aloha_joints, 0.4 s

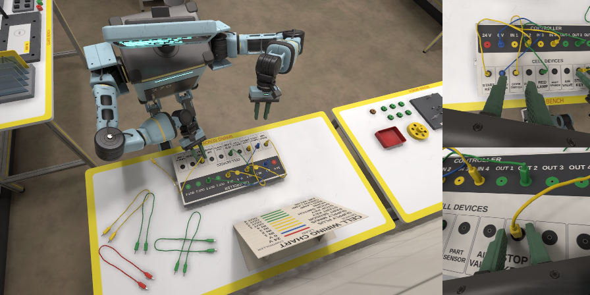R joints 120 15 -109 124 -145 85 -73, 465 5 73, 69 15 -71, 21 -98 0, 28. L joints 139 65 -83 123 -85 86 -141, 474 266 282, 40 -15 -90, -35 -94 0, 28. Torso joints 383. Base. Camera 894 -157 1056, -40 24 -88, 41 91 7
[2.427, 1.130, -1.453, 2.140, -1.482, 1.509, -2.453, 0.25, 2.088, 0.261, -1.900, 2.173, -2.526, 1.485, -1.272, 0.25, 0.383, 0.000, 0.000, 0.000]

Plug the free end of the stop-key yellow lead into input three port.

[2.426, 1.130, -1.453, 2.140, -1.482, 1.509, -2.453, 0.25, 2.101, 0.264, -1.887, 2.201, -2.509, 1.506, -1.265, 0.25, 0.383, 0.000, 0.000, 0.000]
